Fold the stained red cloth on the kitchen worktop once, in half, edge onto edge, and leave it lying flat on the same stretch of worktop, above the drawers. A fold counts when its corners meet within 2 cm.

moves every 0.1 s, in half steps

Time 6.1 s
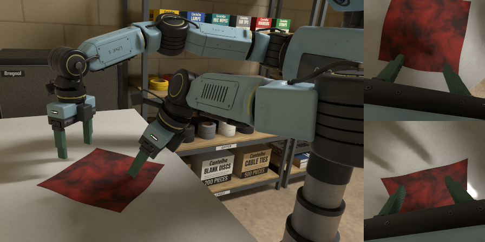C520 R436581407500600500536500593081e491510456 L480579390455587518536500593081e548521321

R497518498500500496500 L497518501498500496500
R494536499498500492500 L493536500497500494500
R497548498 L495546501499500495500
R498546499 L499546502
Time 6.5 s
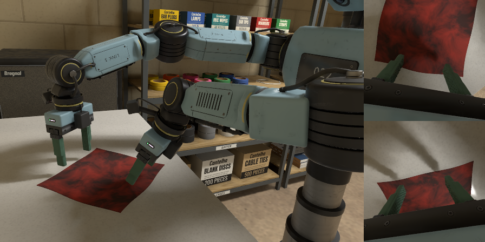C520 R435586407503600499536500593081e491515453 L479584390457589517536500593081e547524323

R500536500 L503536499
R500524500 L501524498
R500512500 L498512499
R502512501500500500490 L500508500500498500492
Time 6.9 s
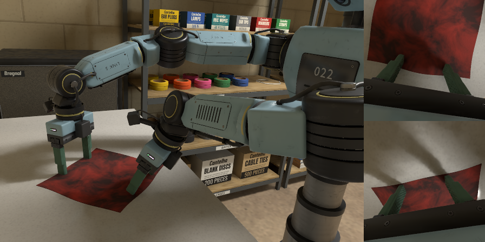C520 R435591407503600498536501593081e491518452 L479591390457589516536500593081e547527324

R502512501501500498490
R502512501503500499490 L500508500501500498490
R502512501502500501490 L500508500500500500490
R501510503500500500490 L500506500500500500490
